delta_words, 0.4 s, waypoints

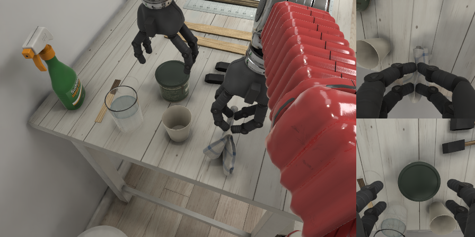R -61 438 472, 0 100 0, 93 0 -37, 97, tips 18 -57 147, 18 56 147, -18 57 147, -18 -57 147. L 72 451 296, -24 97 -7, 94 21 -28, 0, tips 18 8 144, 18 -6 143, -18 -8 144, -18 7 143. Camera 561, -6 82 56, 100 8 0

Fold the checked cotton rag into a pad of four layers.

R right 0 open 1t500500500i500500500m500500500r500500500 L left 6 down 7 away 5 tipaway 4 cw 14 tipright 2t500474483i500536473m500539471r500463473
